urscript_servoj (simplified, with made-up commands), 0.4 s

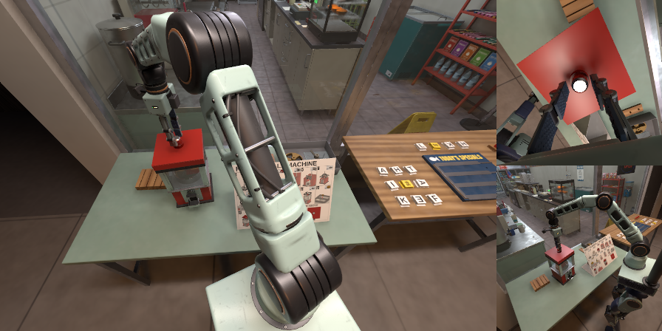R joints -8 38 9 72 -6 70 135, 603 137 362, 0 0 -100, 88 -47 0, 44. Torso joints 430. Base. Camera -8 104 824, 60 -26 -75, -40 -92 0
servoj([-0.1363, 0.6626, 0.1615, 1.2607, -0.1055, 1.2224, 2.3630])
rq_move(174)
set_torso([0.430])
set_base([0.000, 0.000, 0.0000])

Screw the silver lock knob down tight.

servoj([-0.1447, 0.6283, 0.1557, 1.1445, -0.0933, 1.3714, 2.3516])
